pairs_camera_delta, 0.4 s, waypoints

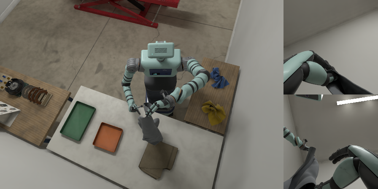R -33 133 1315, 44 44 -78, -39 -69 -61, 64, tips 13 1 105, 17 77 106, 3 78 105. L 33 97 796, -73 67 10, 30 19 93, 0, tips 13 -37 104, 18 -42 105, 3 -36 104. Base. Camera 1580, -10 -36 -93

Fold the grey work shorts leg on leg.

R: position x=+0 y=+0 z=+0 grip=+1 thumb thumb_x=+0 thumb_y=+0 thumb_z=+0 index index_x=+0 index_y=+0 index_z=+0 middle middle_x=+0 middle_y=+0 middle_z=+0 | L: position x=-1 y=-1 z=+0 thumb thumb_x=+4 thumb_y=-31 thumb_z=-20 index index_x=-2 index_y=+22 index_z=-13 middle middle_x=+2 middle_y=+9 middle_z=-6 | base forward=+0 left=+0 turn_left=+0.0
